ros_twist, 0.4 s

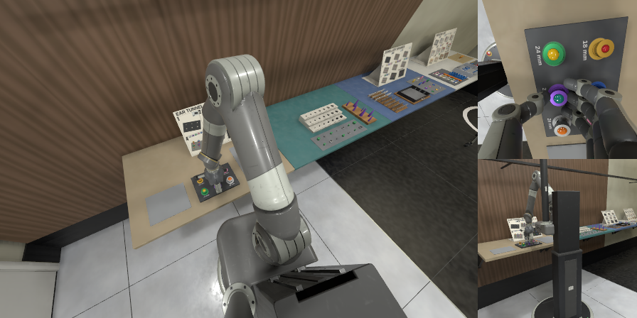R 431 145 43, 0 0 -100, 100 4 0, 29, tips 0 -25 175, 30 20 177, 0 27 179, -30 19 177. Base. Camera 9 138 872, 55 -16 -82, -28 -96 0

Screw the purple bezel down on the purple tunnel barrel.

twist: {linear: {x: 0.003, y: 0.003, z: -0.001}, angular: {x: 0.00, y: 0.00, z: -2.24}}
gripper: {position: 0.014}
thumb: {thumb_x: 0.000, thumb_y: -0.009, thumb_z: 0.001}
index: {index_x: 0.000, index_y: 0.003, index_z: -0.001}
middle: {middle_x: 0.000, middle_y: 0.005, middle_z: 0.001}
ring: {ring_x: 0.000, ring_y: 0.003, ring_z: 0.000}
cmd_vel: {linear: {x: 0.000, y: 0.000}, angular: {z: 0.000}}
